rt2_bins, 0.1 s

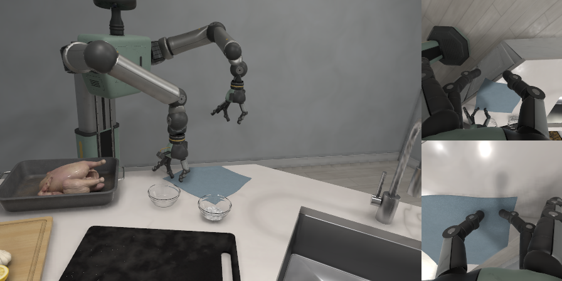R 542 -193 19, 2 0 -100, -100 9 -2, 26, tips 0 -23 145, 23 98 133, 0 21 147, -23 103 129. L 596 185 174, 0 0 -100, 100 -4 0, 40, tips 0 30 145, 23 -103 129, 0 -28 147, -23 -103 129. Camera 1136 -1055 593, -43 82 -37, 87 49 7

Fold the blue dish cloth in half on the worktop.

0 128 128 128 128 128 128 195 128 128 128 128 127 129 128 128 128 128 128 128 128 128 128 128 128 128 175 128 128 128 128 128 128 128 128 128 128 128 128
